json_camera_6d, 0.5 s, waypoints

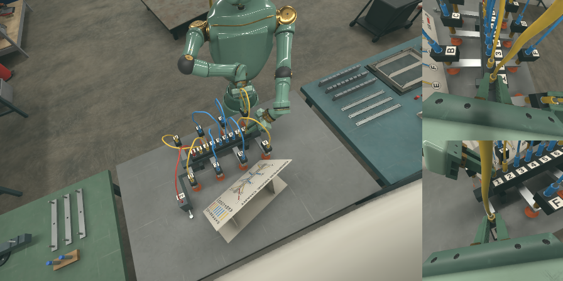R 191 -179 1156, 20 95 24, -98 19 5, 15. L 196 -56 1080, -63 46 63, -14 -86 49, 15. Base. Camera 1087, -13 -48 -87
{"right": {"position": [0.191, -0.179, 1.156], "rotation": [-0.006, 0.246, -0.969, -0.980, 0.192, 0.054], "gripper": 0.015}, "left": {"position": [0.196, -0.056, 1.080], "rotation": [-0.768, -0.219, -0.602, -0.139, -0.861, 0.490], "gripper": 0.015}, "base": [0.000, 0.000, 0.000]}

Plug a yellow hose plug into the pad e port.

{"right": {"position": [0.189, -0.179, 1.157], "rotation": [0.003, 0.247, -0.969, -0.982, 0.185, 0.044], "gripper": 0.025}, "left": {"position": [0.196, -0.057, 1.078], "rotation": [-0.767, -0.226, -0.601, -0.139, -0.856, 0.498], "gripper": 0.026}, "base": [0.000, 0.000, 0.000]}
